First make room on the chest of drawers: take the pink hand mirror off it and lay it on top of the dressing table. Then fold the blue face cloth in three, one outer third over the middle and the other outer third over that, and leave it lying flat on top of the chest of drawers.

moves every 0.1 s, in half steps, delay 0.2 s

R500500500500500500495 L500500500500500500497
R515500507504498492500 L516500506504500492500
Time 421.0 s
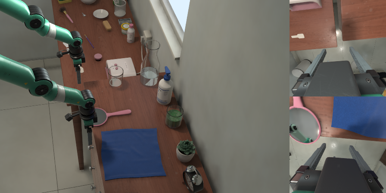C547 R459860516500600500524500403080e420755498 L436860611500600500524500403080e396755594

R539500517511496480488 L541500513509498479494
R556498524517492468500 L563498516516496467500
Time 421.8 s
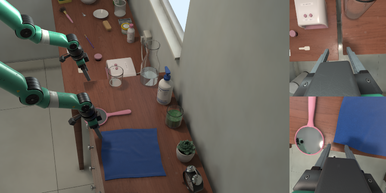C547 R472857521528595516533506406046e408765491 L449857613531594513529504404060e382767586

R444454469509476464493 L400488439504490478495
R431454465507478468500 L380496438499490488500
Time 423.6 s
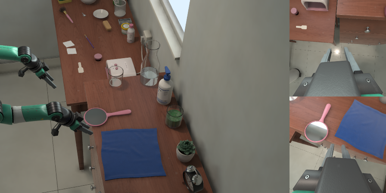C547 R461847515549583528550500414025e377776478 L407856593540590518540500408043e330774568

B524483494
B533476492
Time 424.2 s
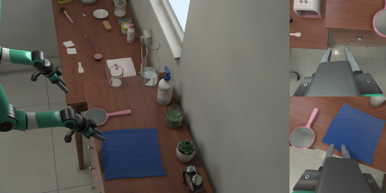C547 R482847503550583527547500412025e396776468 L430856583540590516537500407043e352774560

B555460487
B554461487
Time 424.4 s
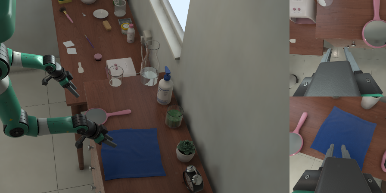C547 R494847495550583526546500411025e408776463 L445856576541590515536500407043e366774555

B551463488
B547466489
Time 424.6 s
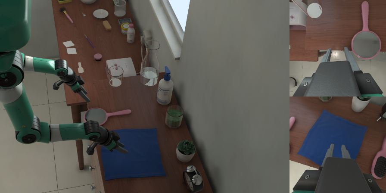C547 R510847485551583524544500410025e420776456 L462856568541590514533500406043e380774550

B541470490
B533476492
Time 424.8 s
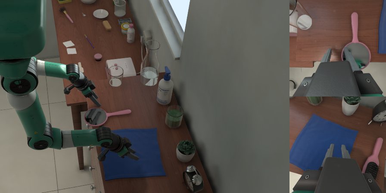C547 R518847480551583524543500410025e431776451 L471856563541590514532500405043e392774545

B524482494
B514489497
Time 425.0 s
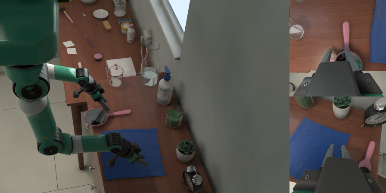C547 R527847475551583523542500409025e439776446 L481856558541590513531500405043e401774541

hold
hold
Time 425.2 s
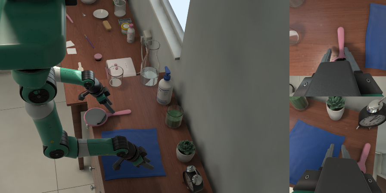C547 R530847472552583523541500409025e442776444 L485856555541590513531500405043e405774539

hold
hold
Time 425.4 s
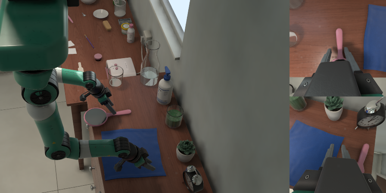C547 R530847472551583523541500409025e442776444 L484856556541590513531500405043e405774539

hold
L498514494500504500500
L497528485500506500500
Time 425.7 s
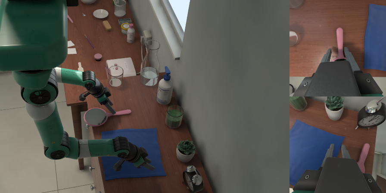C547 R530847472551583523541500409025e442776444 L484856556541590513531500405043e405774539

L497540485500506500500
L498542487
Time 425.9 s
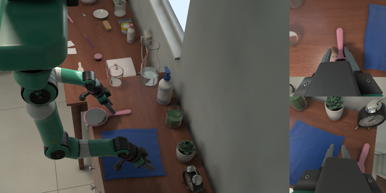C547 R530847472551583523541500409025e442776444 L484857555541590513530500405043e405774539

L498534494500502500500
L499524496
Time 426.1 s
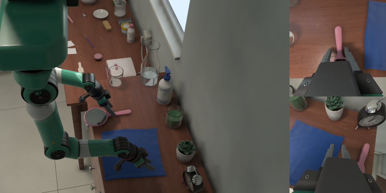C547 R530847472552583523541500409025e442776444 L484861554542590512528500404043e406774540

hold
L500506500
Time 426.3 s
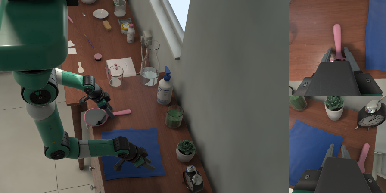C547 R530847472552583523541500409025e442776444 L484863553542590512528500404043e408774540

hold
hold
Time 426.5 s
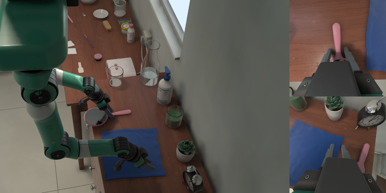C547 R530847472551583523541500409025e442776444 L484864553542590512528500404043e408774540

hold
L500502500
L501498502500500500460
L501498502500500500460
L501498502500500500460
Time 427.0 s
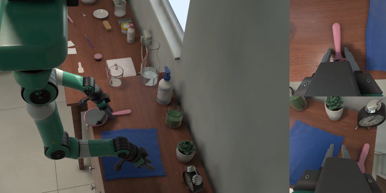C547 R530847472551583523541500409025e442776444 L484864553542590512528500404043e408774540

L500498500500500500461
hold
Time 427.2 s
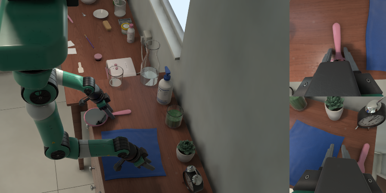C547 R530847472551583523541500409025e442776444 L484863553542590512528500404025e408774540

L500500500
hold
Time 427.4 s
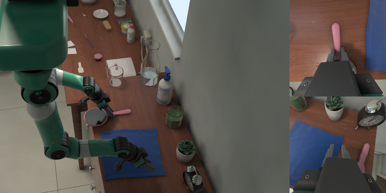C547 R530847472551583523541500409025e442776444 L484863553542590512528500404019e408774540

L500496500
L500490500
L499480498
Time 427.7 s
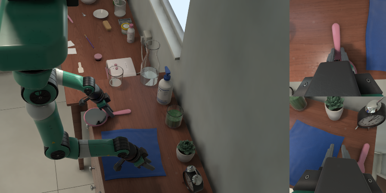C547 R530847472551583523541500409025e442776444 L484863553542590512528500404019e408774540

L496470498
L493462497
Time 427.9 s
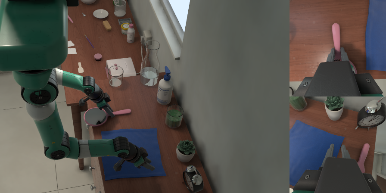C547 R530847472551583523541500409025e442776444 L484862553542590512528500404019e407774540

L490460497
L492468499
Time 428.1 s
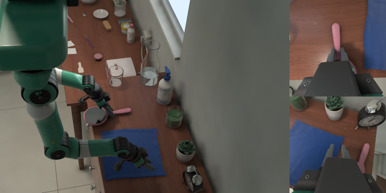C547 R530847472551583523541500409025e442776444 L483859553542590512528500404019e405774540

hold
hold
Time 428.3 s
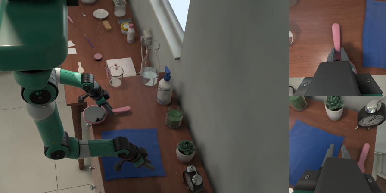C547 R530847472551583523541500409025e442776444 L483856553542590512528500404019e403773540

hold
hold
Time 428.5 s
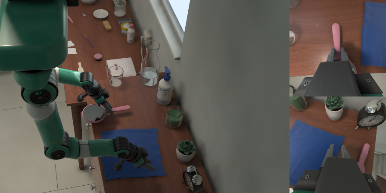C547 R530847472551583523541500409025e442776444 L483856553542590512528500404019e402773539

R490480500502502496500 L493484515502494496500
R479456498503502490500 L484466533503488490500
R462420495507504483500 L470440561505478487500
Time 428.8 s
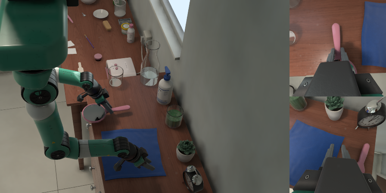C547 R530847472552583523541500409025e442776444 L483856553542590512528500404019e402773539

R450394492510506476500 L457422585506470484500
R441372490512508472500 L451414606509464481500
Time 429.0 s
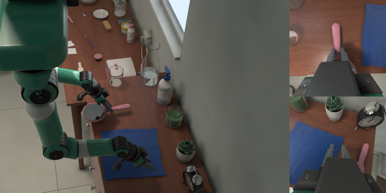C547 R528843472554581523540499409025e437776443 L481853556544589514531500405019e399772537

R436362489514510471500 L447416621512460479500
R434356490514510468500 L447426636515458480500
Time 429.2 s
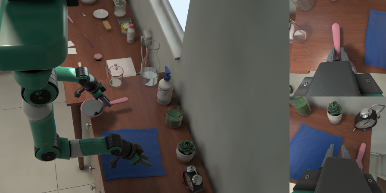C547 R524835471559577524539499408025e427775440 L478847562547587518538499408019e396770530

R434356490514510468500 L448440645516458481500
R434356490513510466500 L450456654514458485500
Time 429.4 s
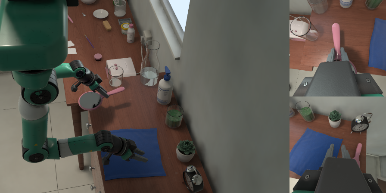C547 R518821470567570525535500407025e418773437 L473839574550582528550499413019e398768521

R437360491511508467500 L450470658514460488500
R445378492509506471500 L449484659509462491500
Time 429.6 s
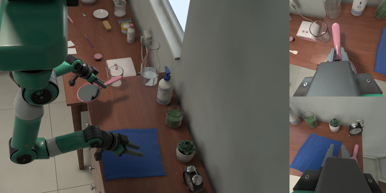C547 R514813469572564525533500406025e410770433 L470836583550579534557499418019e405769515

R459404495508504477500 L445498657507464495500
R475438496507504485500 L441510655503466498500
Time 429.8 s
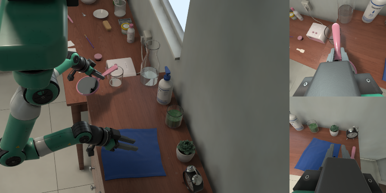C547 R509802469578557525531499405025e404766427 L467833595549576542565500424019e413771517

L437522650503468500500
L434532645500470503500
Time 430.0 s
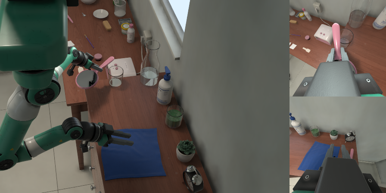C547 R505795468581552525530499405025e402763422 L463833607546575548572499431019e419773523

L430540640498474504500
L429544639493476505500
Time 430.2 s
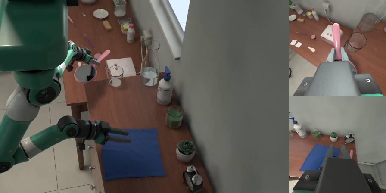C547 R504792468583550525529500404025e401763420 L458835619542574552578500437019e422775531

L429548634490478507500
L435544622482480513500
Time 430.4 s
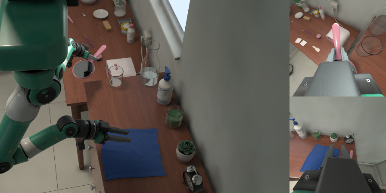C547 R504792468583550525529500404025e401763420 L452839632537575554583500444019e423776540

L445538605474482516500
L461528577473486517500
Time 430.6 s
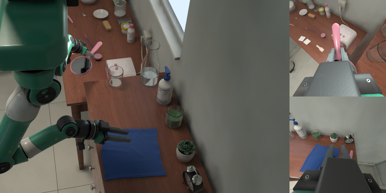C547 R504792468583550526529500404025e401763420 L446843642533578554586500448019e424775552

L476516549476490515500
L487508524484494512500
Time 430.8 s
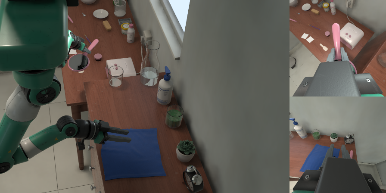C547 R504792468583550526529500404025e401763420 L443846650527583549588499452019e424773563

L494502509
R500500500
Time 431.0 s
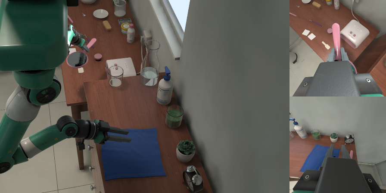C547 R504792468583550526529500404025e401763420 L441847652524586546589500454019e424771568

hold
hold
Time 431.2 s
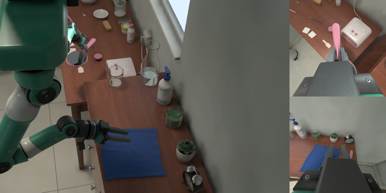C547 R504792468583550525529500404025e401763420 L441847653522587544589501455019e425771569

hold
L500500500
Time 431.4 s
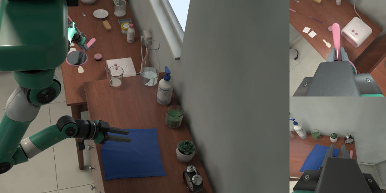C547 R504792468583550525529500404025e401763420 L441847653522587544589501455019e425771569

R500504500 L500504500
R500514500e500514500 L500514500e500514503
R500526500e500528500 L500526500e498528501
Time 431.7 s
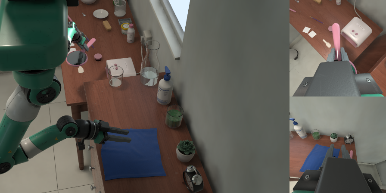C547 R504792468583550525529500404025e402763420 L441847653522587544589501455019e425771569

R500540500e500544500 L500540500e498544501
R500552500e500552500 L500550500e500550503
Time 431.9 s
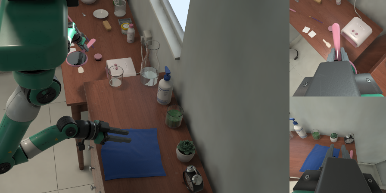C547 R504795468583550525529500404025e401764420 L441850653522587544589501455019e425772569

R500564500e500554500 L500562500e499552506
R500566500e500554500 L500564500e500552507
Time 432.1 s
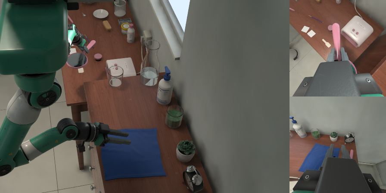C547 R504797468583550525529500404025e401768420 L441853653522587544589501455019e425776569

R500562500e500554500 L500562500e499552506
R500558500e500554500 L500558500e500552503
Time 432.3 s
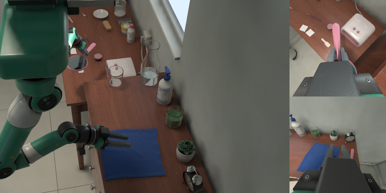C547 R504803468583550525529500404025e401772420 L441858653522587544589500455019e425780570

R500554500e500554500 L500552500e498554501
R500554500e500554500 L500552500e500554503
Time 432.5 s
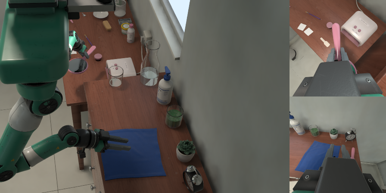C547 R504808468583550525529500404025e401776420 L441863653522587544589500455019e425784570

R500554500e500554500 L498552501e498554501
R500552500e500554500 L500552500e498554501
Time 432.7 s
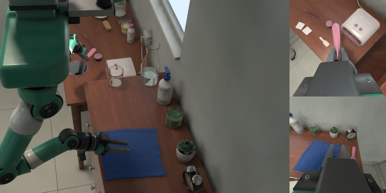C547 R504813468583550525529500404025e401781420 L441868653522587544589501455019e425788570

R500552500e500554500 L498550501e498554501
R500554500e500554500 L500552500e500554503
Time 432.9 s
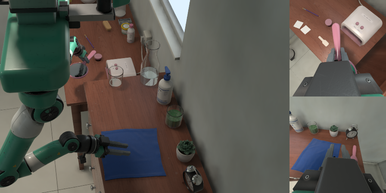C547 R504817468583550525529500404025e401785420 L441872653522587544589501455019e425793570

R500554500e500554500 L500554500e498554501
R500554500e500556500 L500554500e498554501
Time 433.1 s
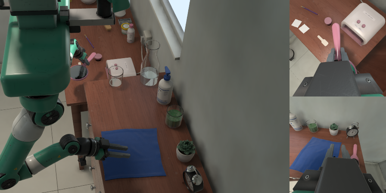C547 R504820468583550525529500404025e401789420 L441875653522587544589501455019e425797570

R500554500e502556499 L500554500e498556501
R500556500e502556499 L500554500e498556501
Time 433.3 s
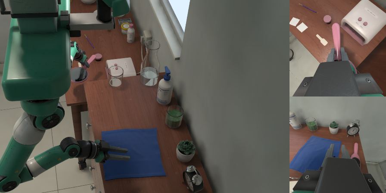C547 R504825468583550525529500404025e401793420 L441880653522587544589500455019e425801570

R501556502e502556499 L500556500e498556501
R501554502e500556500 L500554500e498556501
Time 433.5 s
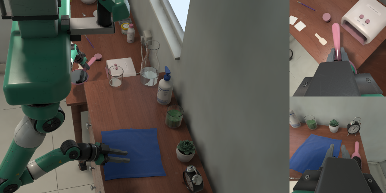C547 R504829468583550525529500404025e401798420 L441884653522587544589501455019e425806570

R500552500e500556500 L500552500e498556501
R500554500e499556498 L500554500e498556501
